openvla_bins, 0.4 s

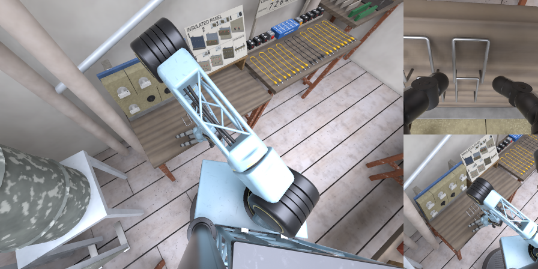R -35 -23 1065, -36 -8 93, -82 49 -28, 53, tips 0 -39 176, 30 125 157, 0 37 178, -30 125 157. Base. Camera 1016, 0 -42 -91

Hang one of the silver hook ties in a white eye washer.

124 132 150 128 129 130 88 128 128 128 128 128 128 128 128 128 128 128 128 128 128 128
